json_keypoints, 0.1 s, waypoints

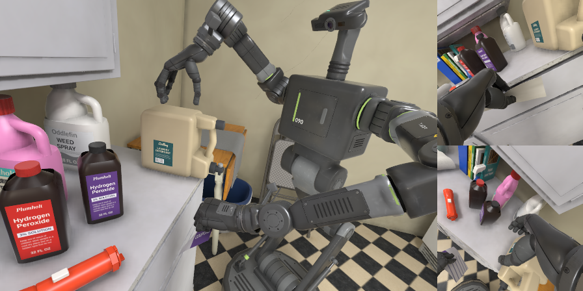R 540 -67 1227, -1 11 -99, 84 -55 -7, 70, tips 15 5 125, 21 89 126, 4 89 125, -12 90 122, -28 92 108. L 517 79 923, 12 -46 -88, -64 65 -42, 0, tips 14 -39 125, 17 -52 126, 6 -44 66, -10 -41 59, -22 -41 54. Camera 765 478 1349, -51 -77 -38, -85 51 11
{"right": {"points": [541.4, -79.8, 1345.9, 502.7, -42.5, 1229.6, 577.6, -91.5, 1223.6], "thumb": [15.1, 4.7, 124.7], "index": [21.0, 89.2, 125.6], "middle": [4.0, 89.5, 125.3], "ring": [-12.4, 90.0, 121.7], "little": [-27.7, 91.6, 108.4]}, "left": {"points": [502.6, 133.4, 1028.9, 510.2, 85.0, 918.9, 522.9, 72.1, 927.3], "thumb": [13.7, -39.3, 125.3], "index": [16.6, -51.5, 125.6], "middle": [6.3, -43.7, 66.4], "ring": [-10.4, -41.5, 59.1], "little": [-21.6, -40.7, 53.7]}}

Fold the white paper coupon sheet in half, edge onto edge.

{"right": {"points": [541.4, -79.8, 1345.9, 502.7, -42.4, 1229.6, 577.7, -91.4, 1223.5], "thumb": [15.2, 4.4, 124.7], "index": [21.0, 89.4, 125.6], "middle": [4.0, 89.6, 125.3], "ring": [-12.5, 89.5, 121.7], "little": [-27.9, 91.7, 107.9]}, "left": {"points": [502.8, 133.1, 1028.9, 510.3, 84.8, 918.8, 523.1, 71.8, 927.3], "thumb": [15.4, -48.7, 121.8], "index": [17.3, -43.9, 123.0], "middle": [6.3, -43.7, 66.3], "ring": [-9.7, -41.1, 59.5], "little": [-20.8, -40.3, 54.0]}}
